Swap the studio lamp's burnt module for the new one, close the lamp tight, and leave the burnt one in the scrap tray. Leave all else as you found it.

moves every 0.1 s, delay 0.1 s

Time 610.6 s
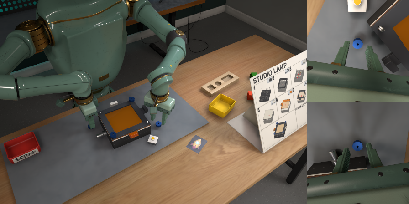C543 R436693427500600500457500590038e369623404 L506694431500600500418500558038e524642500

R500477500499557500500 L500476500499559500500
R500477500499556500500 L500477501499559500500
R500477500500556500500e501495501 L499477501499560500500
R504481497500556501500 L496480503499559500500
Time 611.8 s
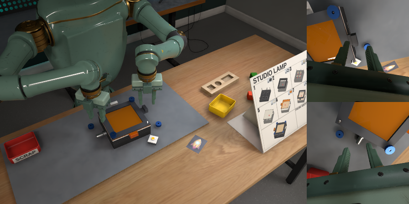C543 R448677416499600500590501457038e378626403 L493678440500600500600500495038e525644501

R522499481499557499500 L477499518500559501500e501500501
R521499482499555500500 L477499517500558501500e498505500
R521500482499555500500 L478500517500558501500
R518500485499547500500 L481500515500549500500
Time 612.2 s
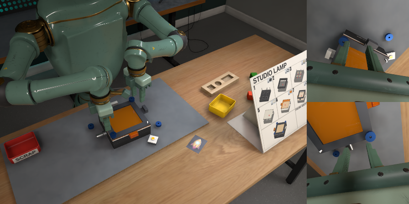C543 R457677408500600501530501405038e386630403 L484678447500600500561500421038e525644502

R513499489499535500500 L486500511500536500500
R508499494499521499500 L492500507500521500500
L497499503500509500500
L499499501
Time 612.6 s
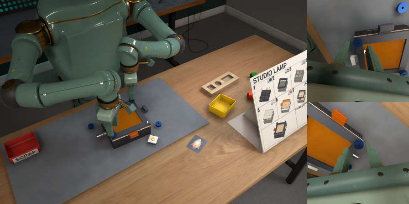C543 R463677403500600500477500403038e392633404 L478678452500600500510500401038e523648501

R499499500500500500500
hold
hold
hold
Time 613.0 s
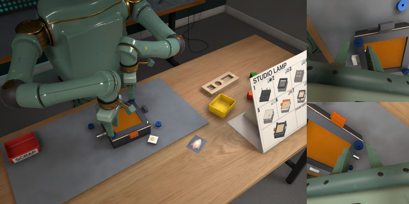C543 R463677403500600500475500403038e392633404 L477678452500600500508500400038e523648501

R498507501 L499508500
R496515501 L499516499
R496518500 L499519499
R498515500 L500516500
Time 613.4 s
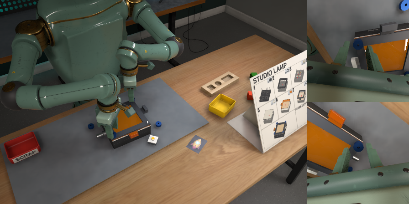C543 R463681403500600500475500403038e391635404 L477682452500600500508500400038e522651502

R500508501 L500509501
hold
hold
hold
R500500500500492500462 L499500501500492500462
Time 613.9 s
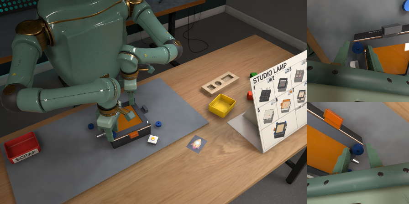C543 R462684403500600500475500403038e390637404 L477685452500600500508500400038e521655503

R500500500500481500500 L499500501500482500500
R499499500500464500500 L500499500500464500500e505492500
R499499501500449500500 L500499500501448500500
R499499501500442500500 L500499500501441500500
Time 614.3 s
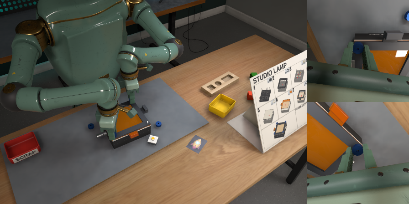C543 R462684403500600500503500400024e390635404 L477686452500600500535500406022e522653503

R499499502500440500500 L500499501501439500500e509480499
R499499502500439501500 L499499501501438500500
R499499502500440501500 L499498501501439500500
R499499502500440501500 L499498501501439500500e505479498
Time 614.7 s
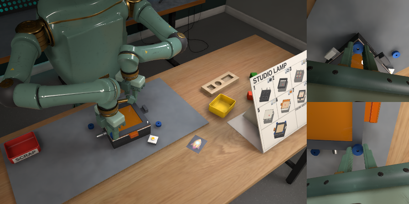C543 R463684403500600500578500437024e390630403 L477686452500600499594500467022e526645503

R499499502501440500500 L499498501502439500500
R498499502501440501500 L498498501502439500500
R498499502501439501500 L498498501501438500500
R498499502500440501500 L498498501501439500500e502480499
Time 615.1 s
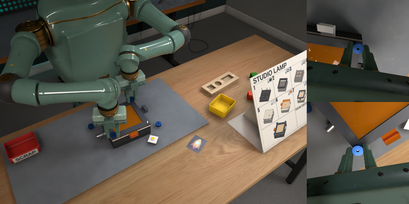C543 R463684402500600500598500519024e390626403 L477686452500600500585500553022e528636502

R498499502500440501500 L498498500501439500500
R498499502500440501500 L499498500501439500500
R498499502501439501500 L499498500501439500500
R498500502501440501500 L499498499501439500500
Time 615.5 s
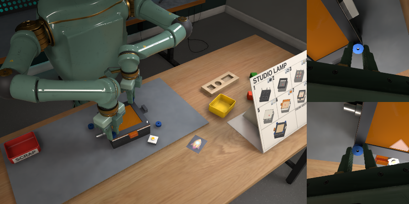C543 R463684403501600500548500588024e390621403 L477686452500600499512501599022e529627502

R499500502500440500500 L499498499501438500500e497480498
R499500502500439500500 L499498499501438500500
R499500501500440501500 L499498499501439500500
R498500501500439501500 L499498498501438500500
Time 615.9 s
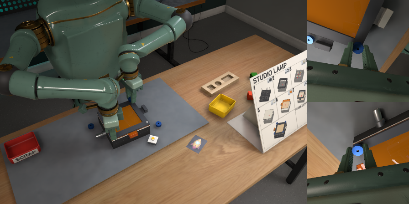C543 R463684403501600500464501593024e391618403 L477686452500600499431500572022e528619502

R498500501501440501500 L499498498501439500500
R499500501501440501500 L499498498501439500500
R499500501501439501500 L499498498501439500500
R499500501501440501500 L499498498500439500500
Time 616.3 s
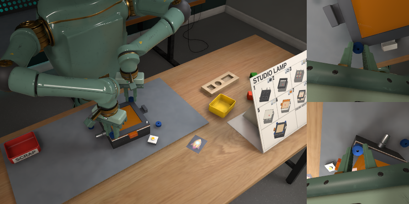C543 R463684403500600499405501531024e391615404 L477686452500600500400500491022e525609501

R499500501501440501500 L499498498500439500500
R499500501501440501500 L500498498500439499500
R500500501500444501500 L500498498500443499500
R500500501500464500500 L500498498500463499500
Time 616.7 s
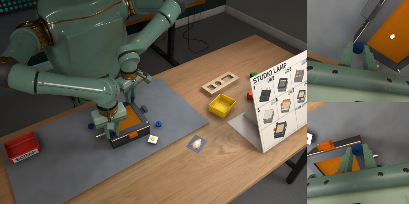C543 R462684403500600500415500447024e392612404 L477686452499600500444500417022e521599500

R500500501500486500500
hold
hold
R500500501500508500515 L500498499500508500515
